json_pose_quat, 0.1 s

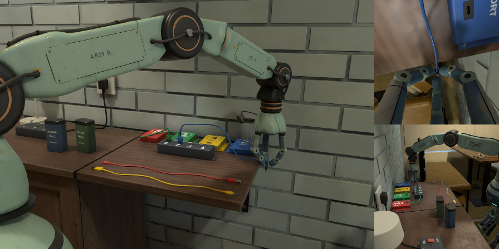R 509 -438 810, 0 0 -100, 64 -77 0, 14, tips 0 -15 146, 13 7 147, -13 8 147. Base. Camera -418 -411 1159, 94 22 -26, 23 -97 1
{"arm": {"position": [0.509, -0.438, 0.810], "rotation": [0.002, 0.941, 0.337, 0.000], "gripper": 0.014, "thumb": [0.000, -0.015, 0.146], "index": [0.013, 0.007, 0.147], "middle": [-0.013, 0.008, 0.147]}, "base": [0.000, 0.000, 0.000]}

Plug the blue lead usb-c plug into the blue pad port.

{"arm": {"gripper": 0.013, "thumb": [0.000, -0.013, 0.146], "index": [0.011, 0.006, 0.147], "middle": [-0.011, 0.006, 0.147]}}
